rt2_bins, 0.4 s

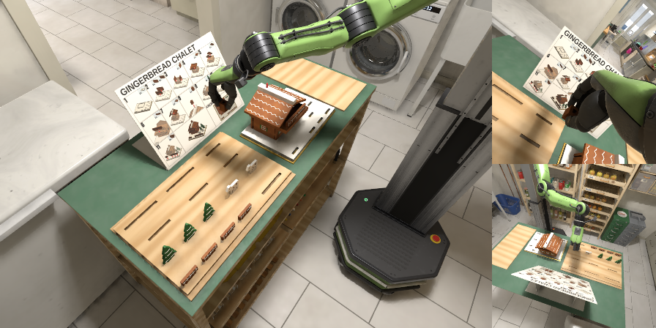R 515 -611 245, 0 -3 -100, 9 -100 3, 15, tips 15 33 124, 23 63 125, 6 62 125, -10 42 56. Base. Camera 1016 -126 836, -48 -39 -78, -62 78 -1

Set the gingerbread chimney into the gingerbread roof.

0 128 128 128 128 128 128 253 128 128 128 128 128 128 128 128 128 128 128 128 70 128 128
